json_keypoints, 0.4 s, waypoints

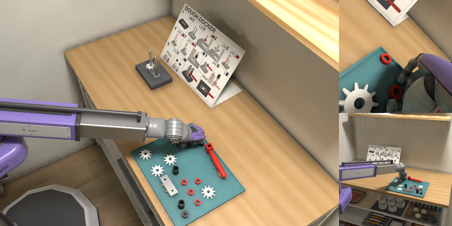R 653 -452 5, 0 0 -100, 99 -10 0, 16, tips 17 23 104, 17 72 104, 6 36 87, -8 31 78, -18 33 70. Base. Camera 29 -940 1172, 45 44 -78, 70 -71 0
{"arm": {"points": [653.5, -451.3, 124.7, 635.1, -449.9, 4.8, 670.8, -453.5, 4.6], "thumb": [16.9, 23.4, 104.1], "index": [17.1, 72.2, 104.5], "middle": [6.3, 36.2, 86.9], "ring": [-8.4, 31.1, 77.9], "little": [-18.5, 32.6, 70.4]}, "base": [0.0, 0.0, 0.000]}

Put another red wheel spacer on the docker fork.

{"arm": {"points": [653.6, -450.9, 123.9, 638.5, -449.8, 3.9, 667.4, -452.8, 3.8], "thumb": [16.9, 28.4, 104.1], "index": [17.6, 67.6, 104.9], "middle": [6.3, 36.4, 87.1], "ring": [-8.4, 30.9, 77.5], "little": [-18.0, 32.9, 71.0]}}
